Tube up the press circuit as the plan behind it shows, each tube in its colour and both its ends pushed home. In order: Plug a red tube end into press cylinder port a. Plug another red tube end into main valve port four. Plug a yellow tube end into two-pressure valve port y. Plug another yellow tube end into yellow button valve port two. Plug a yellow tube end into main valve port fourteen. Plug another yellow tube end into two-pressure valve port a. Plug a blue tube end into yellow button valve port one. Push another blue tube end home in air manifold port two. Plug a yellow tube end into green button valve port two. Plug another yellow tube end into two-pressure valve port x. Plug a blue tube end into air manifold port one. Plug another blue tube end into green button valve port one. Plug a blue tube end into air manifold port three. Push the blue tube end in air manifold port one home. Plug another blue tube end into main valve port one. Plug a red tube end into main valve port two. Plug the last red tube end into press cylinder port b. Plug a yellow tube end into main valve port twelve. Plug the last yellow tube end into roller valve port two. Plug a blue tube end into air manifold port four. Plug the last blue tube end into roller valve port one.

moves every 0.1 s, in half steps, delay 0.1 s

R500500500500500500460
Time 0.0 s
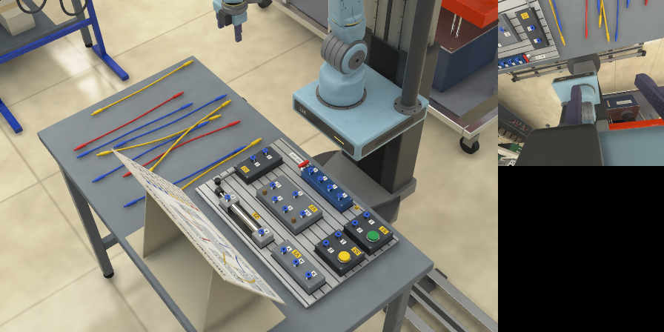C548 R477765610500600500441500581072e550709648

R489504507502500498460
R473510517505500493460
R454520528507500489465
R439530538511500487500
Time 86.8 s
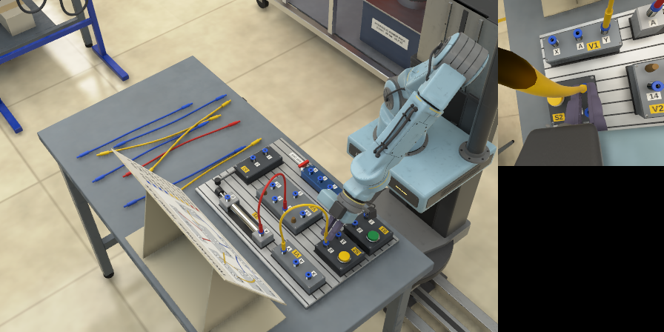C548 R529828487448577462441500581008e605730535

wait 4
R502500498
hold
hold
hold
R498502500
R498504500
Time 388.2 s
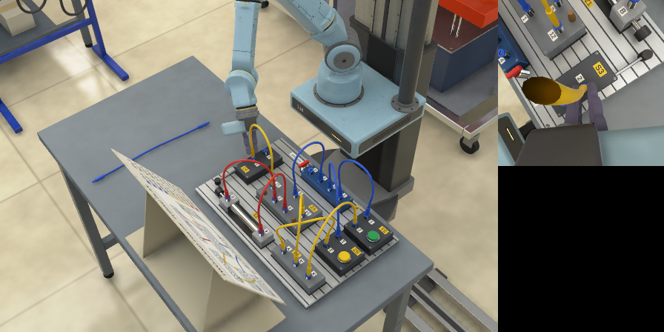C548 R485830564512578438402499479008e497728646

R500518496
hold
R500512496
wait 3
R500506496
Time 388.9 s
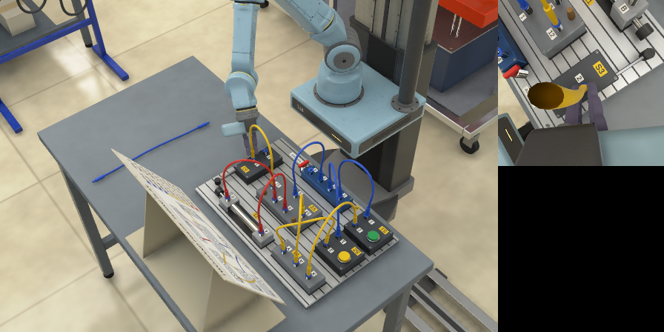C548 R485831564513578438402499479008e495729646

R500500498
R500496498
R500494498
hold
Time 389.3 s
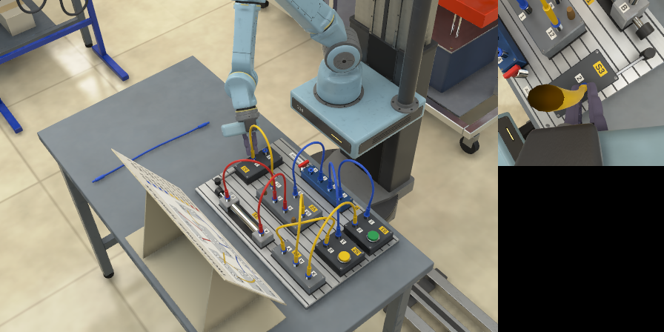C548 R485831564513578439402500479008e497728645

R500492500
hold
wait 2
R500494500498500500515
R500494500498500500511
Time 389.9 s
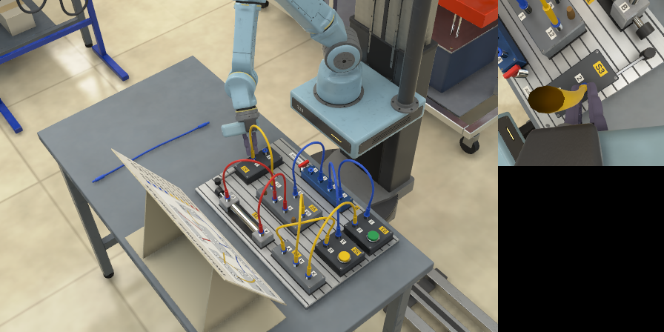C548 R485830564513578439402500479012e497728645

hold
hold
R501492508
R502474522504502500500
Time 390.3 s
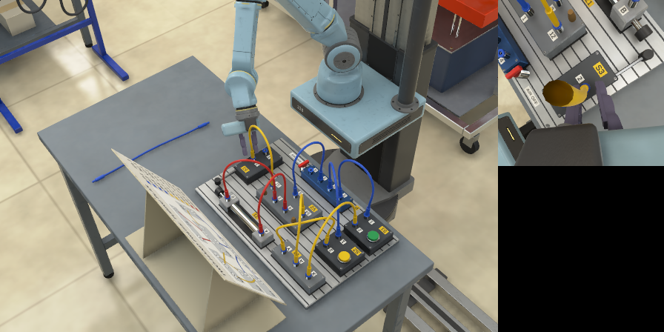C548 R485830564513578439402500479020e497728645

R495462537508506501500
R485456550514510501500
R475464555520514498500
R470478549526518500500
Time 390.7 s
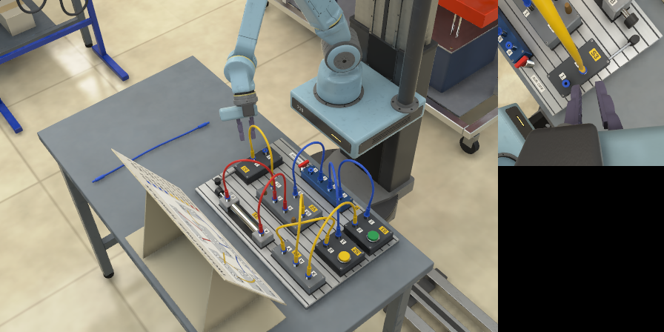C548 R483821573509583444401501485020e510720646

R470490541528520499500
R471492535528520499500
R471492533530522499500
R473496531530522499500
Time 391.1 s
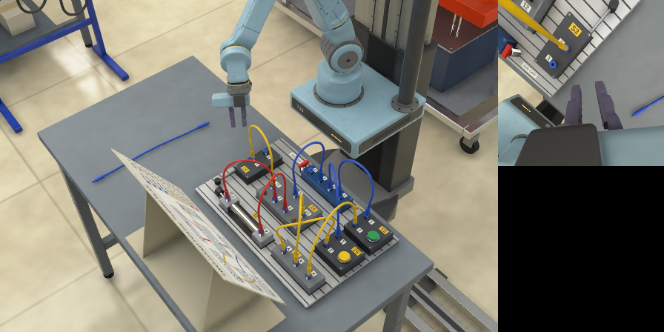C548 R477819582503592461400503501020e520716642

R473500529528520499500
R473500529528520497500
R473502529528520497500
R474502526528520497500
